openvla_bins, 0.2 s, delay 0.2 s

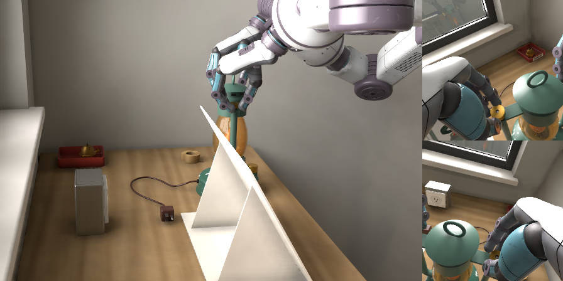R 48 -138 1548, -4 100 3, -100 -4 4, 14, tips 22 39 152, 32 70 152, 9 78 154. L 58 -88 1395, -5 84 54, 100 2 5, 12, tips 21 -41 152, 35 -79 155, 9 -69 152. Base. Camera 598, 3 -95 -30

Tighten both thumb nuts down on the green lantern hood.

127 128 128 127 183 145 1 128 128 128 128 128 128 128 128 128 127 129 128 126 164 139 0 128 128 128 128 128 128 128 128 128 128 128 128
